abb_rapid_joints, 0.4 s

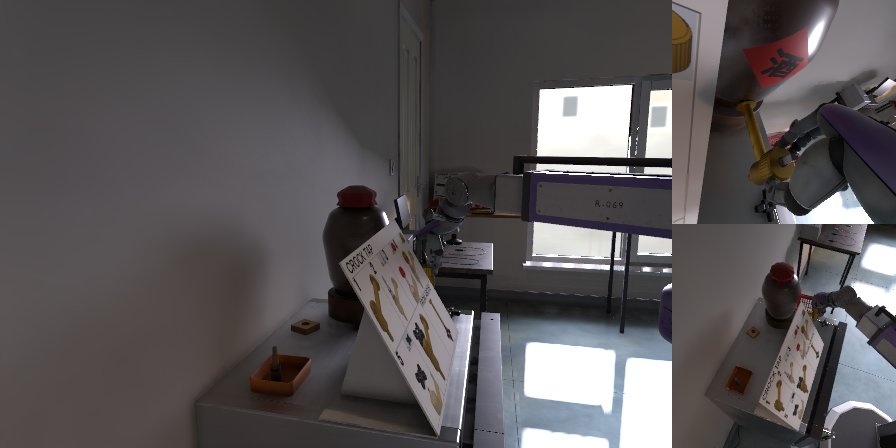R joints 45 91 47 -10 -56 17, 489 -461 1014, 0 2 -100, 50 -86 -2, 30, tips 15 24 122, 24 70 123, 6 68 122, -8 29 68, -16 31 58. Torso joints 711. Base. Camera 594 729 1324, 10 -98 -16, -99 -10 -2
MoveAbsJ [45.4,90.5,47.3,-9.7,-55.5,17.4], vmax, fine, tool0;
g_MoveTo 30.0;
Set_thumb [14.5,24.1,121.6];
Set_index [24.1,69.9,122.6];
Set_middle [6.1,68.3,122.2];
Set_ring [-8.1,28.6,68.2];
Set_little [-16.0,30.5,58.4];
Set_torso [710.9];
Set_base [0.0,0.0,0.0];

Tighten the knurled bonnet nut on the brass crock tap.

MoveAbsJ [41.2,90.5,58.1,-25.0,-62.3,44.3], vmax, fine, tool0;
g_MoveTo 32.0;
Set_thumb [14.5,22.9,121.6];
Set_index [24.2,70.9,122.6];
Set_middle [6.2,69.3,122.2];
Set_ring [-8.1,28.6,69.3];
Set_little [-15.6,30.7,58.5];
